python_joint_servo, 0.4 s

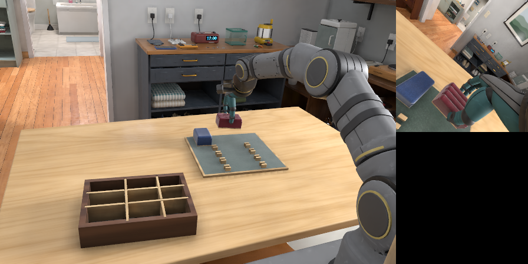R joints 10 54 14 56 -25 36 21, 699 -36 93, 0 0 -100, 98 -20 -1, 43, tips 12 11 104, 18 66 105, 3 67 105. Torso joints 480. Base. Camera -178 414 503, 84 -33 -43, -34 -94 6
arm.servo_j([0.179, 0.941, 0.244, 0.974, -0.435, 0.633, 0.373])
arm.gripper.move(0.043)
arm.move_thumb(0.012, 0.011, 0.104)
arm.move_index(0.018, 0.066, 0.105)
arm.move_middle(0.003, 0.067, 0.105)
torso.move(0.480)
base.move(0.000, 0.000, 0.000)

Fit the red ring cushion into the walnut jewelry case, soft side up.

arm.servo_j([0.046, 0.737, 0.148, 1.290, -0.496, 0.530, 0.567])
arm.gripper.move(0.028)
arm.move_thumb(0.013, 0.023, 0.103)
arm.move_index(0.017, 0.059, 0.104)
arm.move_middle(0.004, 0.063, 0.104)
